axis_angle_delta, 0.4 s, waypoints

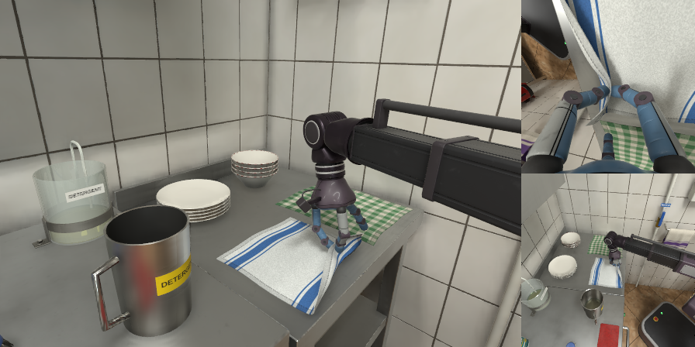R 629 270 881, -18 -15 -97, 97 12 -20, 63, tips 0 -7 146, 7 7 147, -88 51 136. Camera 60 466 1254, 94 -5 -35, -4 -100 2

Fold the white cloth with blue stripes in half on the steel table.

position: 3.2 2.2 1.3; rotation: -0.58 0.81 0.00 9.2; gripper: 4.8; thumb: 0.0 0.4 -0.2; index: -0.3 -0.5 -0.2; middle: 0.0 0.0 0.0
